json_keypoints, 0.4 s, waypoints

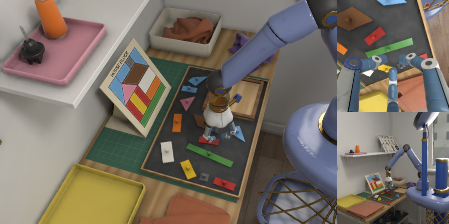R 413 198 136, 0 0 -100, -68 74 0, 24, tips 0 -21 144, 17 10 143, -17 10 143. Base. Camera 134 822 1092, 38 -51 -77, -85 -52 -8
{"arm": {"points": [412.9, 197.9, 256.1, 427.6, 181.7, 136.2, 398.2, 213.8, 136.1], "thumb": [0.0, -20.8, 144.0], "index": [16.6, 9.7, 143.5], "middle": [-16.6, 9.7, 143.5]}, "base": [0.0, 0.0, 0.000]}

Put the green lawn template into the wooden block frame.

{"arm": {"points": [421.7, 205.7, 218.7, 433.1, 196.9, 98.7, 410.6, 215.1, 98.7], "thumb": [0.0, -12.7, 140.9], "index": [5.8, 3.3, 139.1], "middle": [-5.9, 3.3, 139.1]}, "base": [0.0, 0.2, 0.000]}
